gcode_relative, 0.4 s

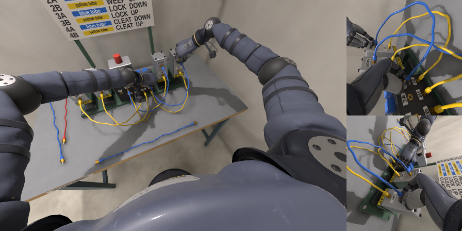R 678 -247 209, 48 2 -88, -5 100 0, 0, tips 17 36 124, 16 56 124, 6 45 62, -10 43 56, -22 42 51. L 658 -47 109, 59 5 -81, -10 100 -1, 0, tips 18 -36 124, 17 -58 125, 7 -44 65, -10 -42 58, -22 -41 53. Base. Camera 103 -21 606, 51 -16 -85, -30 -95 0

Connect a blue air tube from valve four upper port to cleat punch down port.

T1 G91 G1 X2.8 Y-0.4 Z-5.9 A0.0 B0.3 C-0.3 S0.0
T1 M100 (thumb) 0.5 1.4 -1.5
T1 M100 (index) 0.0 -1.1 -1.1
T2 G91 G1 X1.0 Y-3.1 Z-5.1 A0.0 B0.3 C0.1 S0.0
T2 M100 (thumb) -0.2 -1.4 0.1
T2 M100 (index) 0.2 2.7 -0.9
T2 M100 (middle) 0.0 0.0 1.0
T2 M100 (ring) 0.1 0.0 1.0
M100 (base) 0.1 0.0 0.0
